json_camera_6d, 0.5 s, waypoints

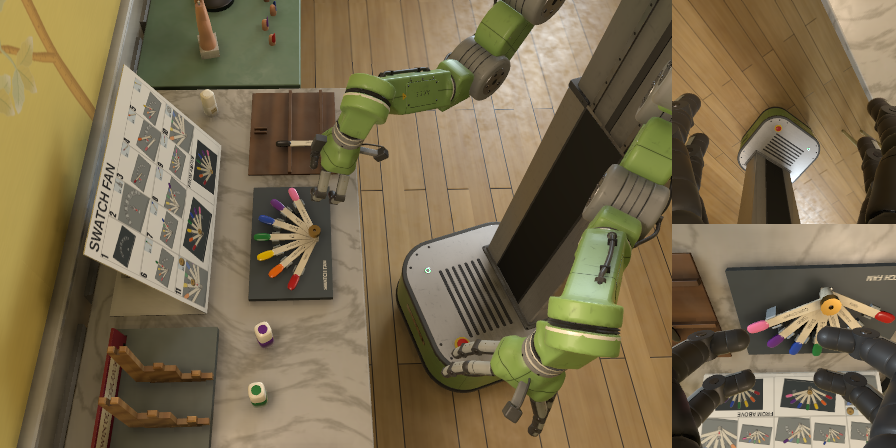R -29 -83 1167, -32 49 81, 3 86 -51, 47, tips 18 -31 130, 18 31 131, -18 31 130, -18 -31 131. L 241 251 883, -18 53 83, -83 -54 17, 126, tips 18 74 147, 18 -74 147, -18 -74 147, -18 74 147. Base. Camera 1898, 2 -51 -86
{"right": {"position": [-0.029, -0.083, 1.167], "rotation": [0.945, 0.141, 0.294, 0.029, 0.862, -0.507], "gripper": 0.047, "thumb": [0.018, -0.031, 0.130], "index": [0.018, 0.031, 0.131], "middle": [-0.018, 0.031, 0.130], "ring": [-0.018, -0.031, 0.131]}, "left": {"position": [0.241, 0.251, 0.883], "rotation": [-0.533, 0.656, -0.534, -0.828, -0.536, 0.167], "gripper": 0.126, "thumb": [0.018, 0.074, 0.147], "index": [0.018, -0.074, 0.147], "middle": [-0.018, -0.074, 0.147], "ring": [-0.018, 0.074, 0.147]}, "base": [0.000, 0.000, 0.000]}

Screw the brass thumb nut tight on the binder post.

{"done": true}
